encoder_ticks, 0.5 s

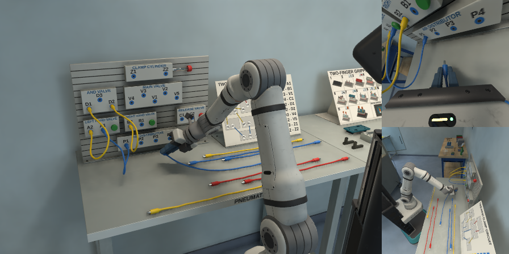R joints 53 19 114 80 37 -69, 511 -378 61, 78 -5 -63, -48 -69 -54, 12. Torso joints 340. Base. Camera 149 679 606, 22 -90 -37, -97 -24 0
2650,2262,3350,2955,2470,1259,12,340,0,0,2048

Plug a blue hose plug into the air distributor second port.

2551,2290,3322,3190,2331,1313,0,340,0,0,2048
